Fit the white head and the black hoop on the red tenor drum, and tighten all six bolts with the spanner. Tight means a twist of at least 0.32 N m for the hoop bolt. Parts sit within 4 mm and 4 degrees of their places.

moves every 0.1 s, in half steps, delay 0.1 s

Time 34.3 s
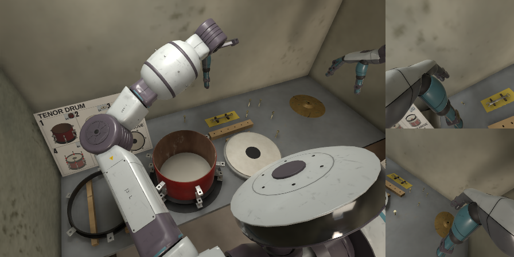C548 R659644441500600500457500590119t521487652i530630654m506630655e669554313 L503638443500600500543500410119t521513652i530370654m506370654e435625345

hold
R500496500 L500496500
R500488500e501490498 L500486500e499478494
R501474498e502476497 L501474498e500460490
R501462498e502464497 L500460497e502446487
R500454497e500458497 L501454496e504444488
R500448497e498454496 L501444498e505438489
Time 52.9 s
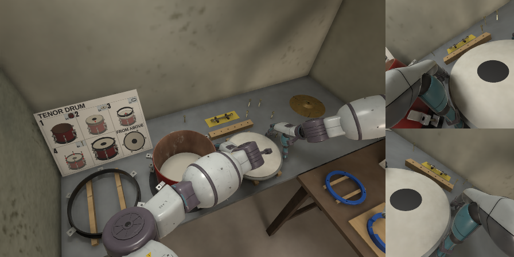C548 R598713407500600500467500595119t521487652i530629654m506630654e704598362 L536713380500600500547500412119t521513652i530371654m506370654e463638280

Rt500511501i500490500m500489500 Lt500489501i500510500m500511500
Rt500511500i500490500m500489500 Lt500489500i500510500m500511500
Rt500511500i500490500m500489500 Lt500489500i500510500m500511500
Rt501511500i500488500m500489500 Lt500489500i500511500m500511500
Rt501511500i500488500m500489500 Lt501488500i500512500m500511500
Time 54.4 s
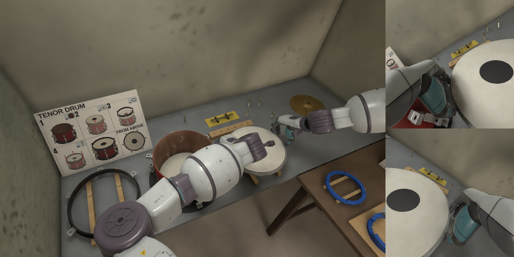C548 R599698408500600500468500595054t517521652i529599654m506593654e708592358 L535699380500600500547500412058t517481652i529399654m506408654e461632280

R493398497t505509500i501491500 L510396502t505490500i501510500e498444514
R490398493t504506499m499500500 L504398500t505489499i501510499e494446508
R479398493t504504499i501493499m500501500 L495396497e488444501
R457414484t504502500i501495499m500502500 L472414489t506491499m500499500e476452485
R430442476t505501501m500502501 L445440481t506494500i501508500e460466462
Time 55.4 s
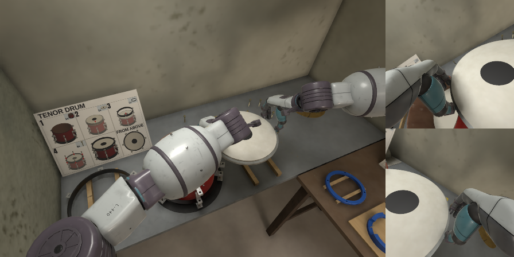C548 R575666400500600500468500595052t516522653i528596654m506594655e701598365 L511667372500600500547500412052t516478653i528404655m506407654e445613266

R395500464 L411498469t506500500m500499500e459496426
R393500464 L411498469e462496425
R394500462i502499500e384570559 L411498469t506500501e467496425
R396500463e381562553 L411498469e470496427
R395500465e377558546 L411498469t506500501i502501500e475496426
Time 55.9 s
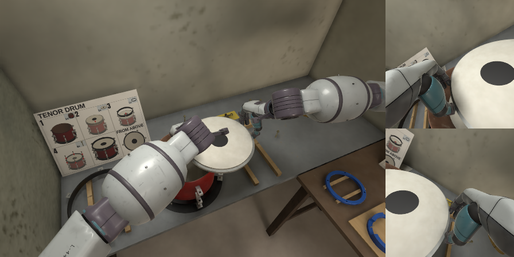C548 R550666391500600499468501595053t516521652i528595654m506594654e676618381 L486667364500600500547500412054t516479653i528404655m506405655e435612245

R395502465e374558538 L411500468e476498429
R395498465i501499500e375548532 L411498469e481496432
R405500467 L420502474e484496440
R419502471 L434502480i501501500
R441512479 L456508486
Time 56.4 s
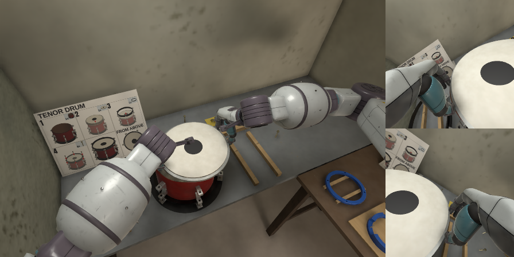C548 R526667383500600499468501595053t516521652i529596654m506595654e647630390 L462668355500600500547500412054t516479653i529404655m506405655e429610227

R464520488 L479518493
R484520492 L498518499
R492510494 L505510503
hold
hold
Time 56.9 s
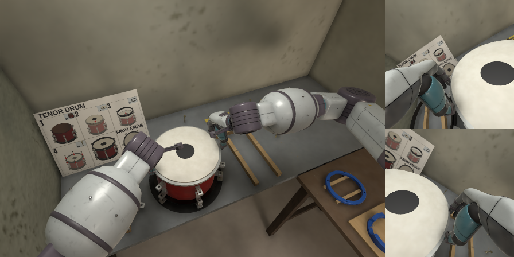C548 R520671381500600500468500595054t516521652i528596654m506595654e638635391 L457671354500600500547500412054t516479653i528404655m506405655e428612221

hold
R492508503 L507508508
R490518507 L505516513
R492522507 L507520514
R491520505 L506518511
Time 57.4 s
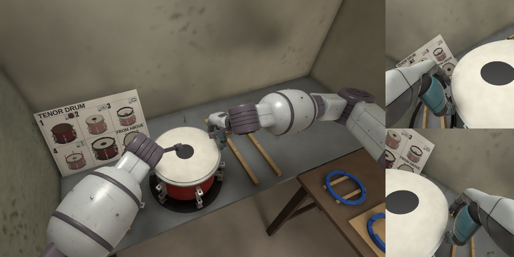C548 R520673382500600500468500595054t516521652i528596654m506595654e638635390 L456673355500600500547500412054t516479653i529404655m506405655e428613222

R493516501 L507516508
R494514499 L508514506
R495512497 L509512504
R495512497 L509512504
R495508497 L509508504
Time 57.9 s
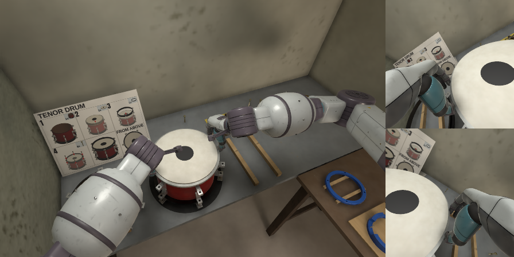C548 R519677383500600500468500595054t516521652i528596654m506595654e639637390 L456677356500600500547500412054t516479653i529404655m506405655e429616223

hold
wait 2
Rt505497502i501502501m500504501 Lt505503501i501498501m500497501
Rt505485503i501515503m500516502 L508500502t505516502i501485502m500484501
Rt504471501i501527501m500526502 Lt504524501i501473501m500474502
Rt504470498i501529498m500526500 Lt504527499i501471498m500474500
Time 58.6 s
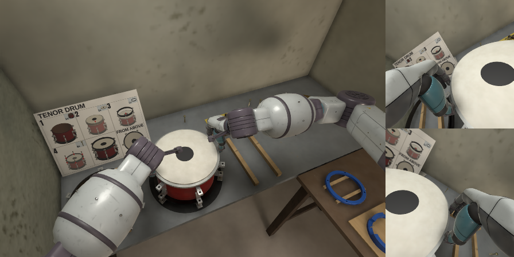C548 R519678383500600500468500595061t515518654i529600656m506599656e639637390 L456678356500600500547500412061t515482654i529400656m506401655e429616223

Rt506473495i500517497m500521498 Lt507523497i500484497m500478498
Rt507483495i500509497 Lt507521495i500492498m500488498
Rt506488497 Lt507516495
Rt506492497 Lt505512496
Rt504497499m500501500 Lt504505498
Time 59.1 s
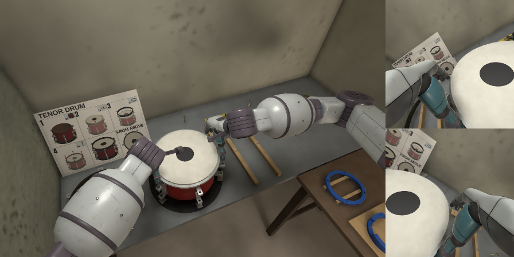C548 R519678383500600500467500594119t521481650i530629654m506629655e638638390 L457678356500600500547500411119t522518650i529374655m506370655e429617223

Rt503502501 Lt505501500
Rt502504502 Lt504497501
Rt501505502 Lt504495502
Rt501505502 Lt504493502
Rt501505502 Lt503493502
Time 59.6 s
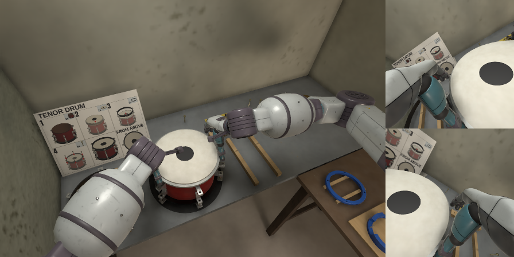C548 R519678383500600500467500594119t523481650i530630653m506630655e638638390 L457678356500600500546500411119t525520649i530373654m506370655e429617223

Lt503493502
Rt501505502 Lt503493502
Lt503493502
Lt503494501
Rt501504501 Lt502495501
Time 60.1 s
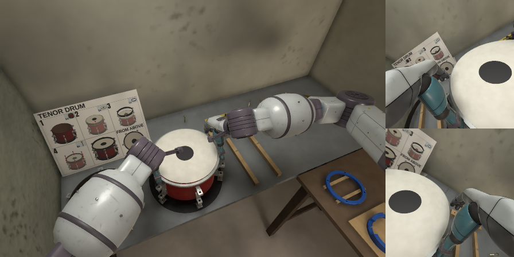C548 R519678383500600499467500594119t522484651i530630653m506630655e638638390 L457678356500600500546500411119t525513651i530373654m506370655e429617223

Lt501496500
Rt501504501 Lt500497500
Lt502498500
Lt504499500
Rt501503501 Lt503499500
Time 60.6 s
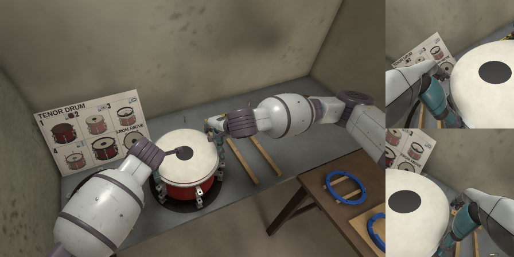C548 R519678383500600499467500594119t522487652i530630653m506630655e638638390 L457678356500600500546500411119t523510651i530373654m506370655e429617223

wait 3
Rt501501500
Rt501499500
Rt501497499
Rt501496498
Rt501495498
Rt501495498
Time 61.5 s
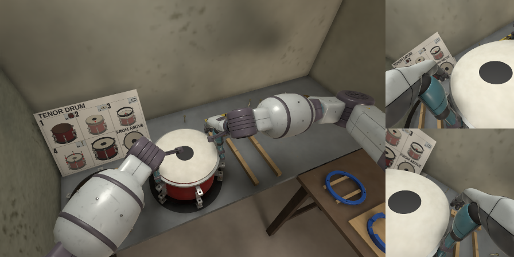C548 R519678383500600500467500594119t521484651i530630653m506630655e638638390 L457678356500600500546500411119t523510651i530373654m506370655e429617223

hold
Rt501498499
hold
Rt500502501
Rt500504501
Rt500503501
Rt500501500
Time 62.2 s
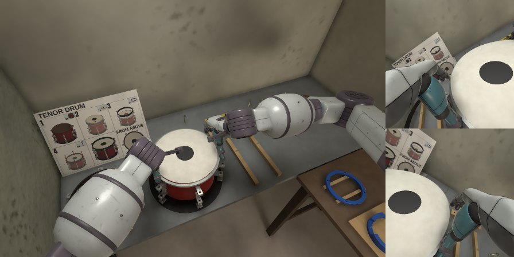C548 R519678383500600500467500595119t521481649i530630653m506630655e638638390 L457678356500600500546500411119t523510651i530373654m506370655e429617223

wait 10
R502500501
L499500502
R504500502t500502502 L497500501
Rt500504503
R504500502 L496500498
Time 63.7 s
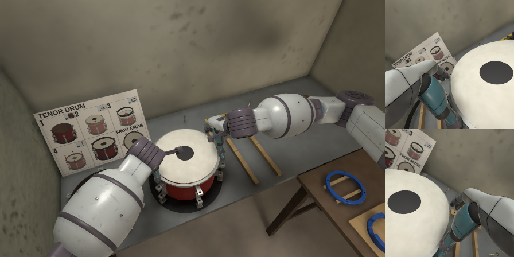C548 R519678383500600500467500595119t521482649i530630653m506630655e639638390 L456678356500600500546500411119t523510651i530373654m506370655e429617223

R504500502 L496500498
R504484502e503486503 L496488500e498486499
R500456500e494478508 L497466501
R486438491500496500500t500508502i500492502m500497500e478476510 L489448499500496500500t497488503i500503500m500503500
R467438476500488500500t500511502i500488502m500493500 L476450495500492500500t496485503i500506501m500507500
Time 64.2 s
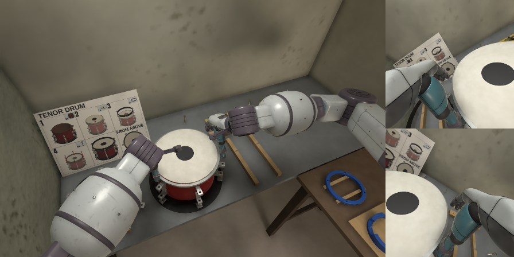C548 R520674384500600500467500595119t521486652i530630653m506630655e639635390 L455675356500600500547500412118t525510651i530373654m506370655e428614223

R442452458500480500500t500514501i500486501m500490500 L452464493500486500500t496484502i500509500m500510500
R421478441501474498500t500511500i500488500m500489500 L430494489500482500500t499489500i500505499m500511500
R409492436501472498500t500509500i500490500m500489500e408512504 L415514489500478500500t500493499m500511500
R405496434500470500500t500509500i500490500m500489500e408508499 L408522488500476500500t500494500i500503499m500511500
R408496433499470502500t500510500i500490500m500489500e411506496 L410522489500474500500t500493500i500507499m500511500
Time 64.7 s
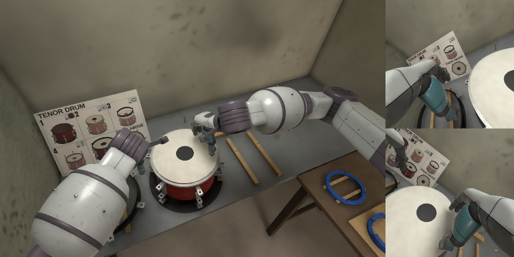C548 R504664372500600500451500587091t521503654i529612655m506617655e622635392 L442669354500600500558500419087t522491653i529384655m506383655e428611219

R410498432499470502500t500510500i500489500m500489500e413508493 L413522488499474502500t500491500i500510500m500511500
R410500434499468502500t500509500i500489500m500489500e415508489 L413522488499474502500t500492500i500510500m500511500
R409500435499468502500t500509500i500489500m500489500e416506485 L410522489501474503500t500492500i501510500m500511500
R410506434499470502500t500509500i500495500m500488500e418508482 L408524488501474503500t500492500i501510500m500512500
R408508433499470502500t500509500i500495500m500495500e418508477 L410524489499476502500t500499500i500511500m500505500
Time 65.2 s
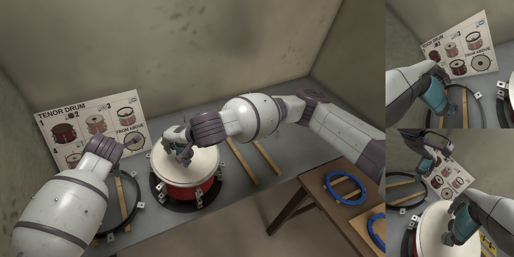C548 R480664354501600500429501570060t521517654i529595655m506600655e598636390 L419675351501600500575500434062t522480653i529397655m506400655e428614218

R410522436499470502500t500502500m500495500e424512474 L412522490500476500500t500499500i500506500m500505500
R415540441499472502500t500503500m500497500e434520471 L413524488502474501500t500498500i500505500m500503500
R421556443499474502500t500501499i500497499m500498499e441528470 L413524488501474503500t500499500m500502500
R422562444499474502500t500509498i500494499m500496499e444530468 L412524490499476502500t500488498i500509499m500504499
R425564448499476502500t500502500i501500500m500499500e449532467 L416526492499478502500t500499500i500502500m500501500
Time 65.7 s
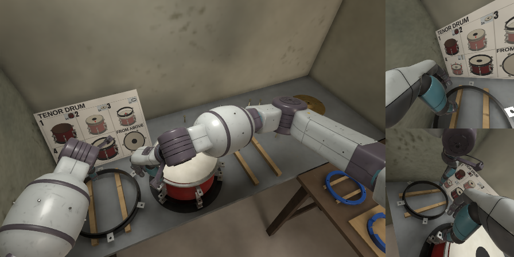C548 R460669339501600500414501551047t521523654i529590655m506592655e578640382 L397680348501600500587499451048t522476654i530407655m506409655e428616219

R431568450500478504500e454530466 L426530492501480503500t500493499i500505499m500503499
R444570459500482504500 L446540493501484503500t500504500i500498500m500499500
R463568472499486502500i500502500 L466544497501490503500t500503500
R480564486499492502500 L486550498
R492560494 L496544500501498503500e503514504
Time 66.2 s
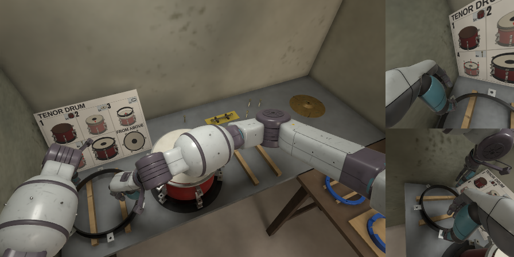C548 R442686326501600500406501533043t521526653i530590655m506590655e566647374 L379688346501600500595499467040t522471653i530412654m506411654e430620224

R498542499 L500530500
R502520501
L500502500
hold
hold
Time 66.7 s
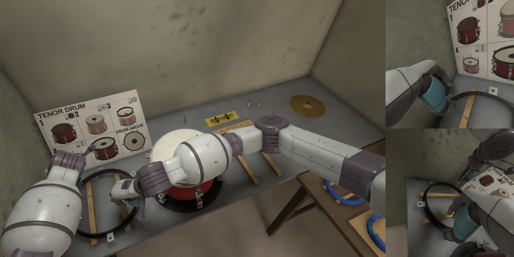C548 R440696325500600500405500531044t521526654i530590655m506590655e567652372 L377696345500600500595500469044t521474653i530410654m506410654e430622225

hold
R499518502t500502500i500499500m500498500 L498518504t500499500i500501500m500501500
R499534502t500503500m500499500e503510497 L498534504t500498500m500500501
R499540502t500508498i500496499m500498499 L500540504t501491499i500505499m500502500
R499530502t500501500i499500500m500499500 L498530504t500499500i500501500
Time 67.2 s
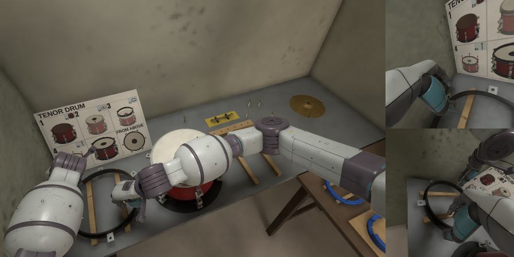C548 R440699325500600500405500531043t521527654i530590655m506589655e568653372 L377699346500600500595500469043t521474653i530411654m506410654e431624226

R500528500t500499500i500499500 L499528502t500495499i500503499m500503499
R501526498 L499528497t499504501i500498501m500501500
R500516500 L501516498
R500506500t500499500 L500506500
hold
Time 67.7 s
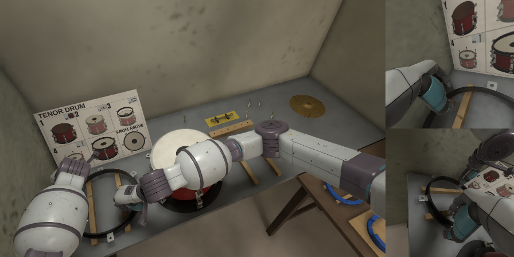C548 R440707325500600500405500531039t521529653i530588654m506588654e568656370 L377707346500600500595500469037t522470653i530413654m506412654e432628227

hold
Rt500502500i500499500m500498500 Lt500497500i500502500m500501500
Rt500505500i500496500m500495500 Lt500494500i500506500m500504500
Rm500495500 L500500500
Rt500504500i500496500m500495500 Lt500495500i500506500m500504501
Rt500504500i500496500m500495500 Lt500496500i500506500m500504501
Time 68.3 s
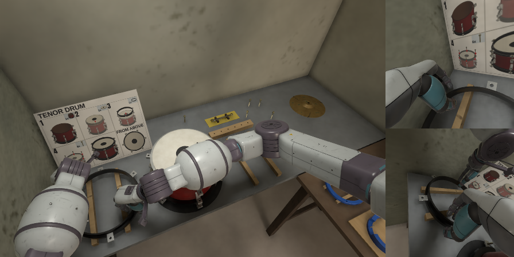C548 R440707325500600500405500531031t521532653i530585654m506583655e568656370 L377707346500600500595500469031t521467653i530417655m506415654e432628227

Rt500504500i500496500m500495500 Lt500496500i500506500m500505500
Rt500504500i500496500m500495500 Lt500496500i500506500m500506500
Rt500504500i500496500m500495500 Lt500495500i500506500m500506500
Rt500504500i500496500m500495500 Lt500495500i500506500m500505500
Rt500504500i500496500m500495500 Lt500495500i500506500m500505500
